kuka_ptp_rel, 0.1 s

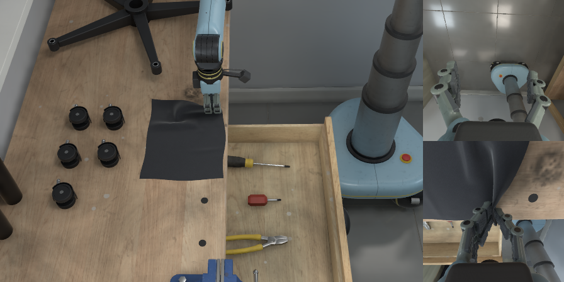R joints -3 67 87 67 -85 86, 358 -600 191, -1 0 -100, -100 -2 1, 3. L joints 53 0 63 0 -115 0, 614 241 290, 0 0 -100, 0 -100 0, 104. Torso joints 516. Camera 1361 -504 1362, -60 -7 -80, -3 100 -6

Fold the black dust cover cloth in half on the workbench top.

R: PTP_REL {A1 4.61, A2 -3.12, A3 -2.16, A4 -3.57, A5 -3.23, A6 -1.74}
R: GRIP(3.9)
L: PTP_REL {A1 -0.07, A2 -0.01, A3 0.19, A4 -0.01, A5 -0.10, A6 0.00}
